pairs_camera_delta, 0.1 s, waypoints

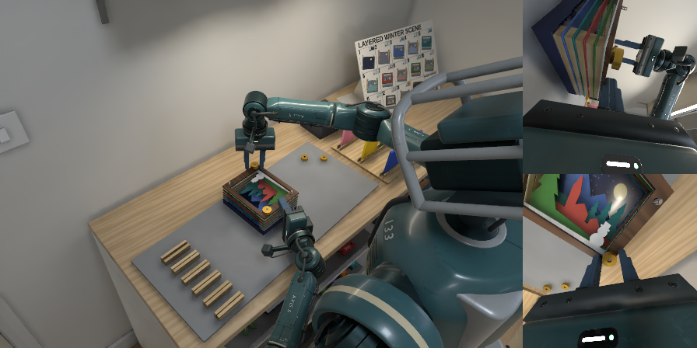R -21 -29 1183, -3 72 69, -100 4 -8, 32. L 57 78 1080, -28 -63 73, 2 -76 -65, 0. Base. Camera 1694, 3 -72 -69

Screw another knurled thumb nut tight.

R: position x=+0 y=+0 z=+1 rotation rx=+1.5 ry=-35.7 rz=-34.0 | L: position x=-1 y=+6 z=+5 rotation rx=-1.1 ry=+0.1 rz=-0.3 grip=+1 | base forward=+1 left=+0 turn_left=+0.0
